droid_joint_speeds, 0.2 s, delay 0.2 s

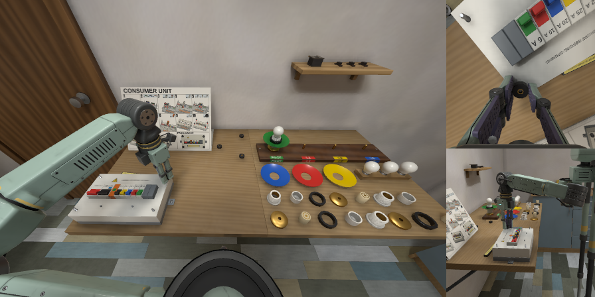R joints -92 100 75 118 75 98 7, 577 216 84, 0 0 -100, 58 81 1, 24. Torso joints 580. Base. Head 0 42. Camera 240 0 516, 74 0 -67, 0 -100 0

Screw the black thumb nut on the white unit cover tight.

[0.01, 0.01, 0.03, -0.01, 0.00, -0.03, 1.06, 1.00, 0.011, 0.000, 0.000, 0.00, 0.00, 0.00]
